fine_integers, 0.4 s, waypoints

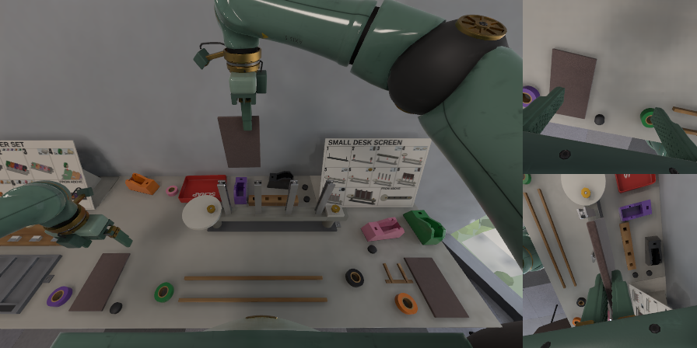R 503 34 443, 0 0 -100, 100 1 0, 7. L 319 446 168, -1 -1 -100, 1 -100 1, 110. Base. Head 0 47. Camera 122 0 671, 68 0 -73, 0 -100 0
50292,3434,44307,22075,22319,-64,722,31879,44623,16790,31325,160,-82,11000,0,0,0,8,8205

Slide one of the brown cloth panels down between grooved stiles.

49619,3547,44176,22118,22358,24,0,25017,52956,8380,31364,165,-65,11000,3,-5,-1,4,8199
